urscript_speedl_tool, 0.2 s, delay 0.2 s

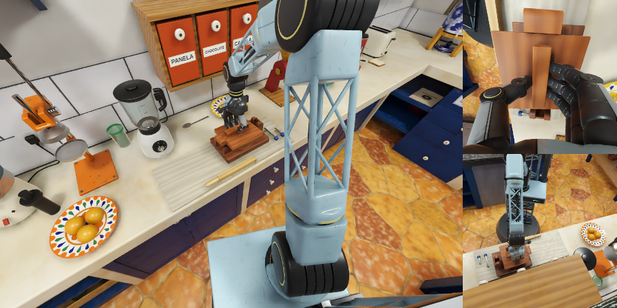R 27 646 687, 4 100 -8, -56 9 82, 24, tips 0 -24 175, 30 23 177, 0 23 177, -30 23 178. Camera 796, 0 78 62, 100 0 0

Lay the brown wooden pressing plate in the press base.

speedl(in_tool([-0.003, -0.002, 0.004, 0.00, 0.00, 0.00]), a=5)
rq_move(239)
set_thumb([0.000, 0.000, 0.000])
set_index([0.000, 0.000, 0.000])
set_middle([0.000, 0.000, 0.000])
set_ring([0.000, 0.000, 0.000])
